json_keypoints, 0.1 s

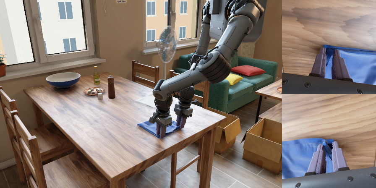R 280 128 21, 12 -9 -99, -62 77 -14, 18. L 399 224 21, 6 -13 -99, 62 -77 14, 18. Base. Camera 489 1288 658, 1 -93 -36, -100 0 -2
{"right": {"points": [265.7, 139.0, 139.6, 291.5, 113.6, 23.6, 267.7, 143.2, 18.2]}, "left": {"points": [392.1, 239.5, 139.4, 410.8, 209.4, 23.2, 387.3, 238.2, 18.0]}, "base": [0.0, 0.0, 0.000]}

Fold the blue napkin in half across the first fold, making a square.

{"right": {"points": [253.0, 152.2, 151.6, 279.7, 127.9, 35.6, 255.9, 157.6, 30.3]}, "left": {"points": [381.0, 255.5, 151.0, 399.1, 224.9, 34.9, 375.6, 253.7, 29.7]}, "base": [-0.1, 0.1, 0.000]}
